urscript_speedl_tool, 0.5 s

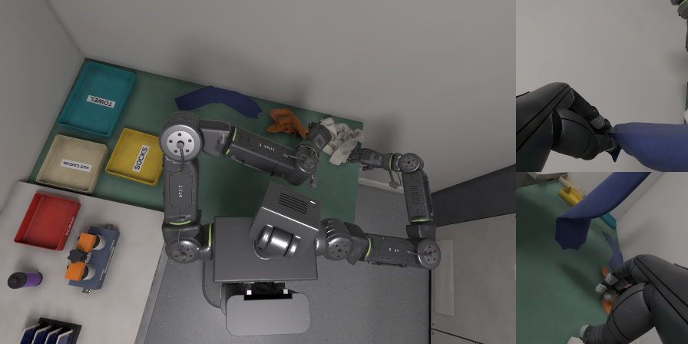R 493 1029 368, -19 98 8, -90 -21 39, 40, tips 13 13 104, 18 66 106, 3 65 105, -10 66 102, -23 68 92. L 262 797 377, 0 81 58, -76 38 -53, 0, tips 12 -32 105, 18 -42 105, 4 -42 105, -11 -38 103, -23 -40 91. Base. Camera 1213, 10 95 30, 99 -11 0

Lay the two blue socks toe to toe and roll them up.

speedl(in_tool([0.000, 0.000, 0.000, 0.00, 0.00, 0.00]), a=5) # right
rq_move(129) # right
set_thumb([0.000, 0.000, 0.000]) # right
set_index([0.000, 0.000, 0.000]) # right
set_middle([0.000, 0.000, 0.000]) # right
set_ring([0.000, 0.000, 0.000]) # right
set_little([0.000, 0.000, 0.000]) # right
speedl(in_tool([-0.009, 0.017, 0.032, -0.21, -0.04, -0.50]), a=5) # left
rq_move(255) # left
set_thumb([0.000, 0.000, 0.000]) # left
set_index([0.000, 0.000, 0.000]) # left
set_middle([0.000, 0.000, 0.000]) # left
set_ring([0.000, 0.000, 0.000]) # left
set_little([0.000, 0.000, 0.000]) # left
set_base([0.000, 0.000, 0.000])
